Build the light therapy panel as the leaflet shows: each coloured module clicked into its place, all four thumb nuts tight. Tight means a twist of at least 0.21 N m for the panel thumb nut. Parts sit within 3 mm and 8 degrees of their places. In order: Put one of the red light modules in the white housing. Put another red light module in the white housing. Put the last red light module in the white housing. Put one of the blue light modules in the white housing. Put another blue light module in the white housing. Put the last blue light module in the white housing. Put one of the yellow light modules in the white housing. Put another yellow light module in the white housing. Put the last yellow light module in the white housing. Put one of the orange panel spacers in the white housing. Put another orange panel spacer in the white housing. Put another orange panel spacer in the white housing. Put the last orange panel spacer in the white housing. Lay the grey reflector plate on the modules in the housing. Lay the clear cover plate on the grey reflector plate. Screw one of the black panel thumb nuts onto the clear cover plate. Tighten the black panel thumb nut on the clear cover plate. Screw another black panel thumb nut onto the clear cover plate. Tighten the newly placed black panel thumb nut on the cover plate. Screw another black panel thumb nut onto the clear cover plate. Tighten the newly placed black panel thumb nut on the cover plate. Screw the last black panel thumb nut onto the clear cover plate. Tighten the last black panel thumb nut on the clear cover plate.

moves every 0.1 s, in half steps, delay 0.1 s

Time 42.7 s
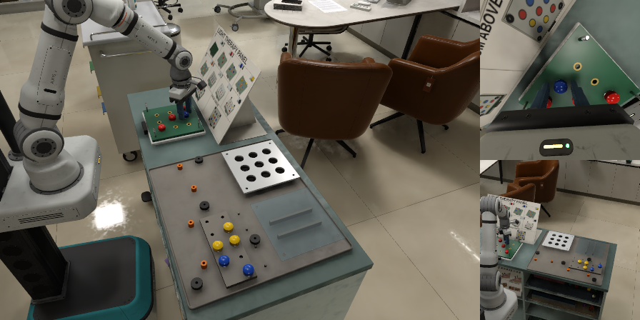C542 R446687519501600499461499408042e390571479

R504426469
R510438446
R519468419
R525492402
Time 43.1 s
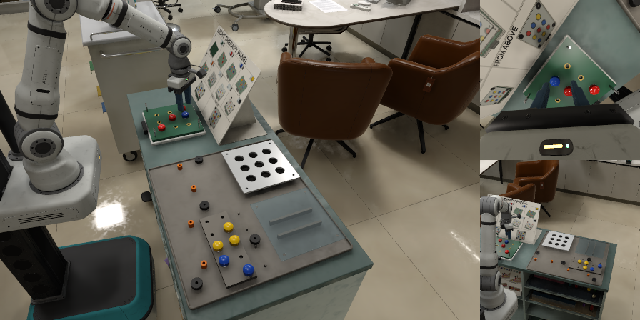C542 R447673512501600500461500408042e383567471

R528502396
R528504396
R530506396
R530506396
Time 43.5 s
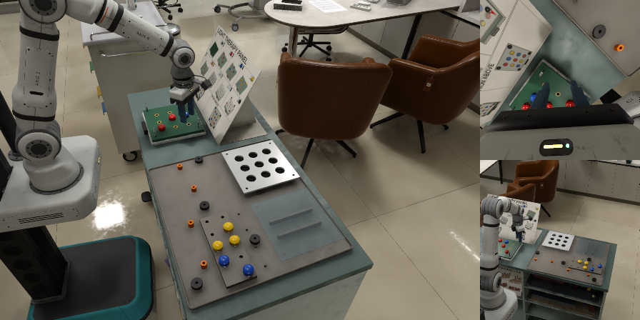C542 R453673488500600500461500408042e383565461

R528504396498498498500
R528504396
R528506394
R528506394
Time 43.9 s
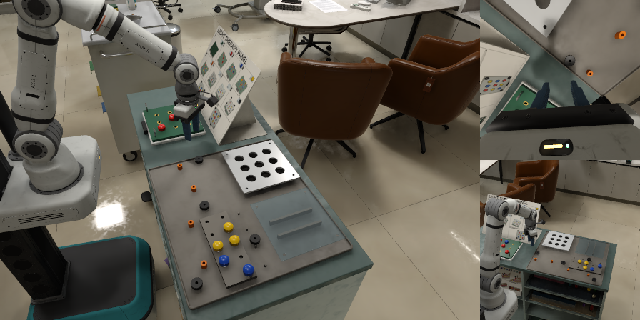C542 R459674468501600500462500407042e385565456

R526504398
R526502400
R528504398
R528506396
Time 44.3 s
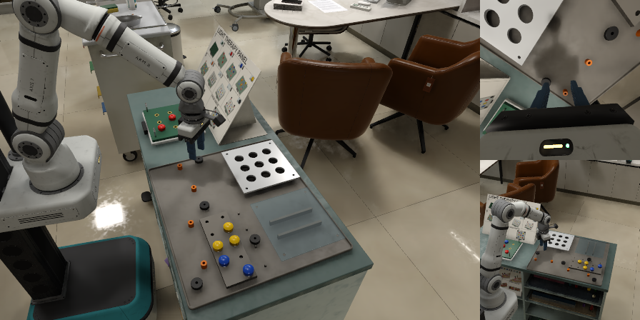C542 R465674445501600500462500407042e389567450

R528506396
R528504398
R526502400
R528500400
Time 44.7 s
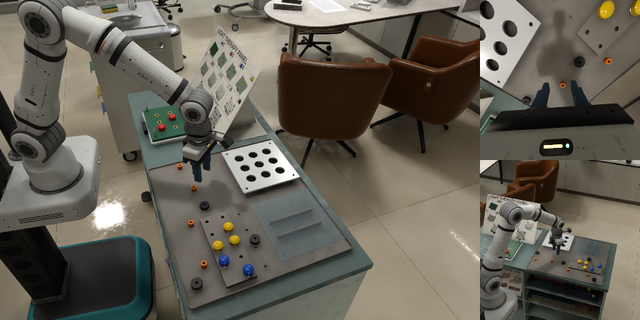C542 R471676423501600500462500407042e395570441

R532502399500498500500
R532504397
R530506398
R528504398
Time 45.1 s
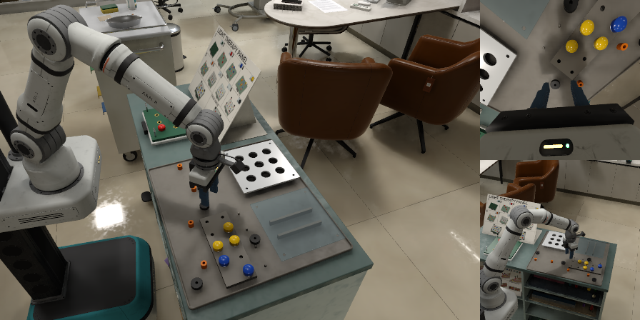C542 R478676398501600500463500407042e404577429

R530500398
R528500398
R526502400
R522510415
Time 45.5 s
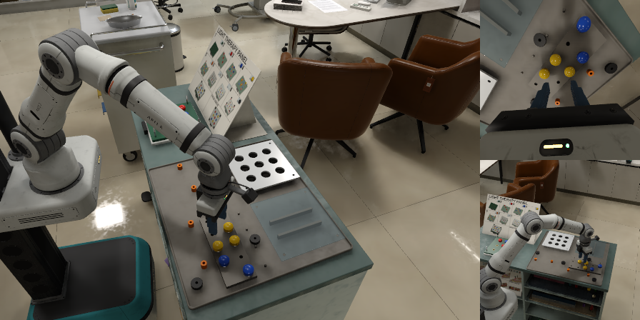C542 R484676378501600500463500407042e410584420

R515520442
R508520469
hold
hold
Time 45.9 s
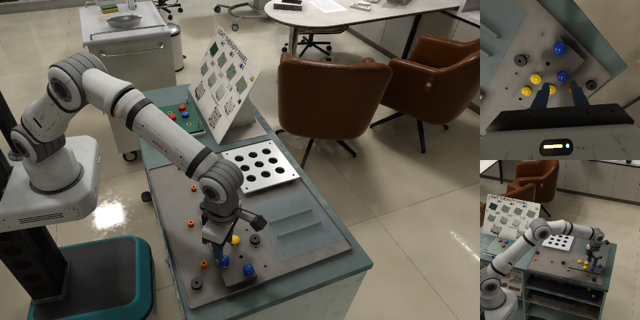C542 R487680365501600500463500407042e415592412

R500500502
hold
hold
R500520498
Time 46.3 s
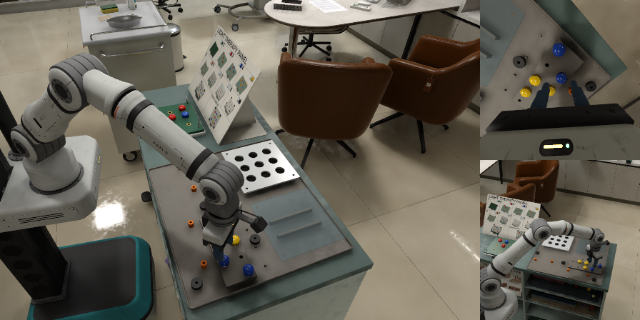C542 R488680365501600500463500407042e415592412

R500540496
R502546496
R502536498
R498524500
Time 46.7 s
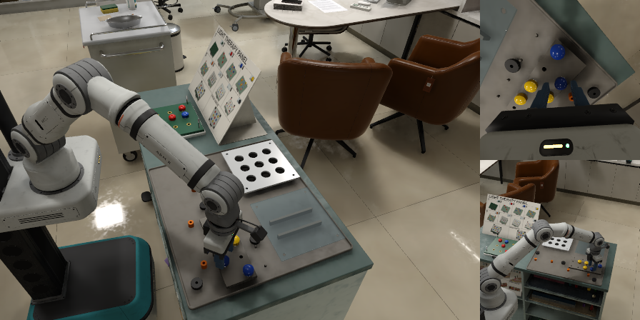C542 R488688364501600500463500407042e416594411

R496516500
hold
hold
R500498500500500500460
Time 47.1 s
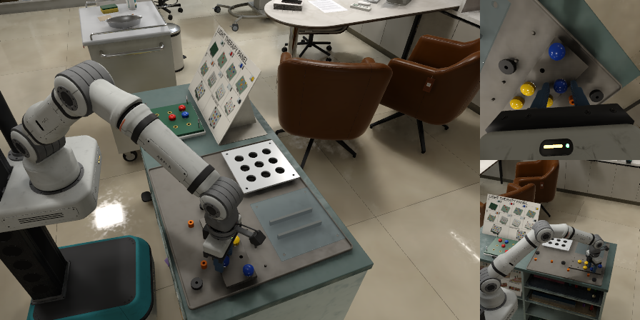C542 R487691364501600500463500407042e417595411

R500500500500500500460
R500500500500500500460
R500500500500500500467
hold
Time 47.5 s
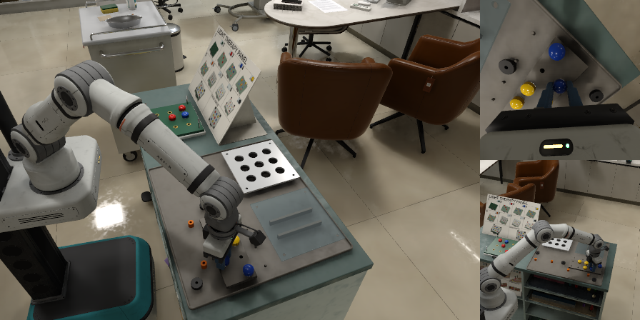C542 R487691364501600500463500407025e417595411

hold
R500496500
R500474498
R500446498
R495422509
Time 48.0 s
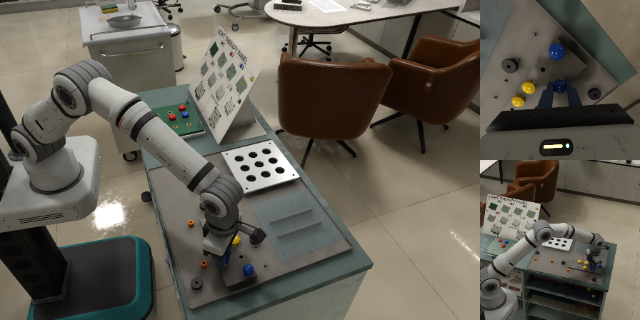C542 R488685364501600499463500407025e416593411

R489414527
R477432561
R466460591
R464482603
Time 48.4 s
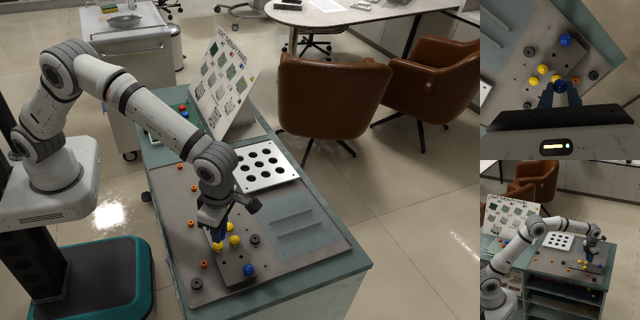C542 R484672373501600499463500407025e410586417

R466492603
R466496601
R464496601
R464500601
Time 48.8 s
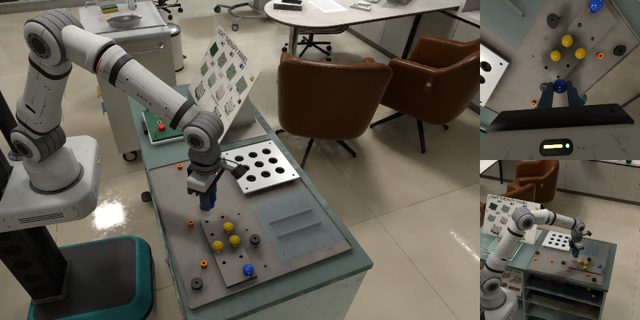C542 R476670395501600499463500407025e401575429

R464506603
R466506605
R466504605500502500500
R468500604
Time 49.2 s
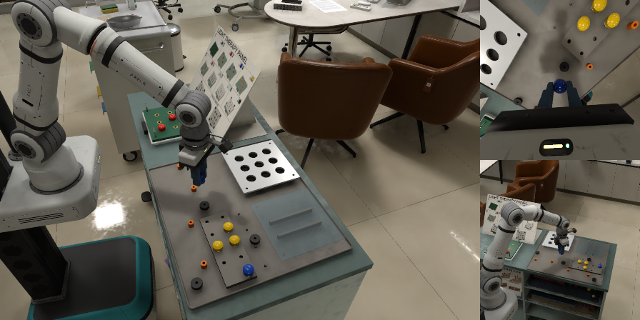C542 R469671418501600499463499407025e393569439

R468498606
R466498603
R464500601
R462500603
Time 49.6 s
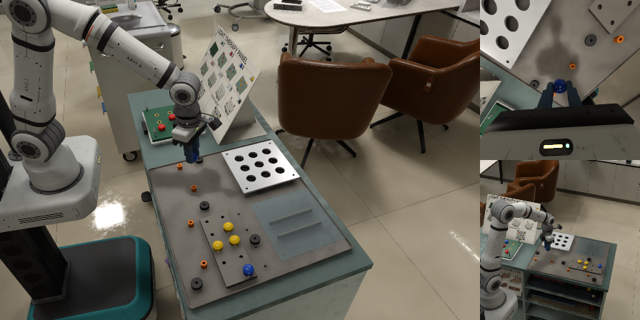C542 R461671441501600498462499408025e385565448

R462498605
R464498605
R464500603
R462500603
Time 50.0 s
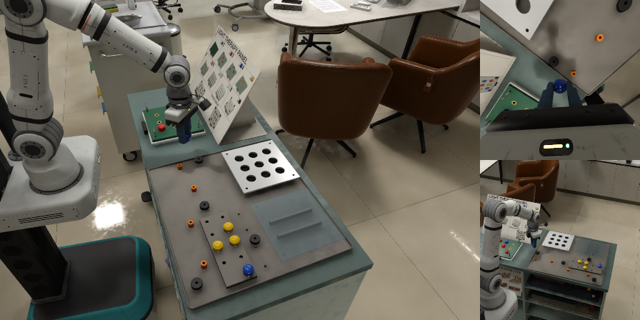C542 R453671464501600498462499408025e378563454

R462500601
R462498601
R462498601502502502500
R463504599
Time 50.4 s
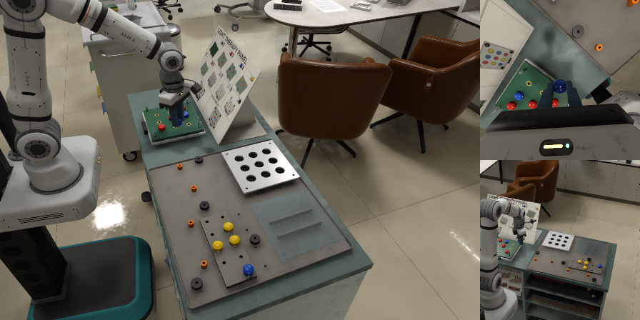C542 R444671486501600498462499408025e375562459

R468514590
R481534561
R491546529
R499532510
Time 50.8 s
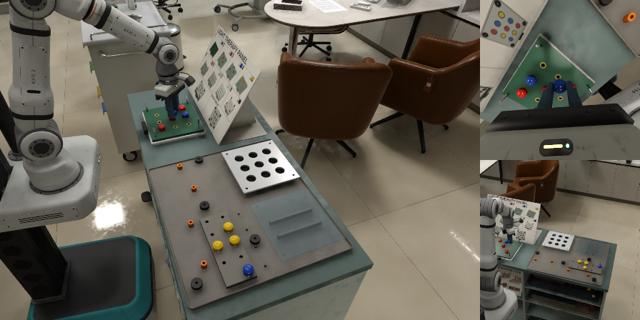C542 R438676502501600499461499408025e376563465

R500510502
R500500500
hold
R500502500
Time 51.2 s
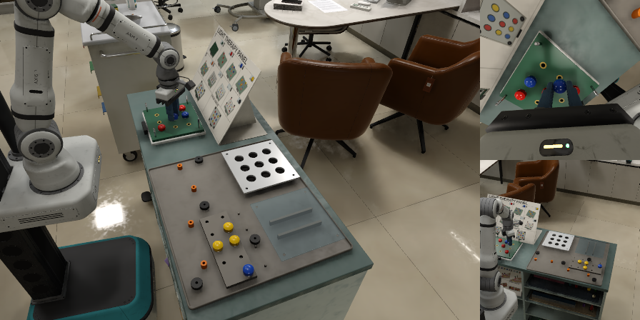C542 R438679502501600499461500408025e378564467

R500518498
R500534498
R500536500
R498528502
